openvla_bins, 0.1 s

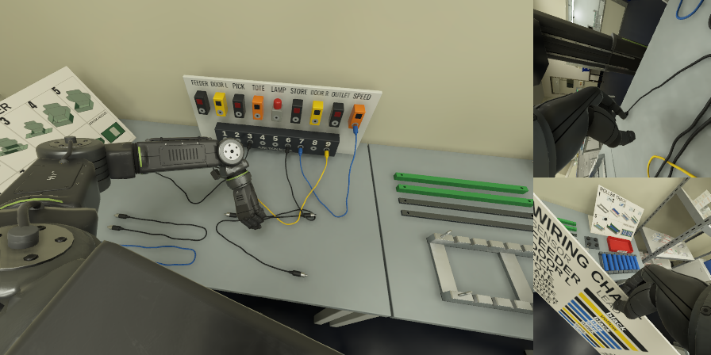R 759 262 129, -16 65 74, 80 -35 48, 0, tips 12 33 104, 17 43 105, 3 42 104, -11 41 102, -23 41 92. L -21 115 643, 53 54 66, 7 -80 60, 14, tips 12 -20 105, 13 -58 106, 5 -37 62, -8 -34 55, -18 -33 50. Base. Head 23 54. Camera 1532, 0 -58 -81

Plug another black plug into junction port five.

128 128 128 128 128 128 0 128 128 128 128 128 128 128 128 128 128 128 128 128 128 128 139 143 124 127 137 127 45 128 128 128 128 128 128 128 128 128 128 128 128 128 128 128 128 128 128 128 128
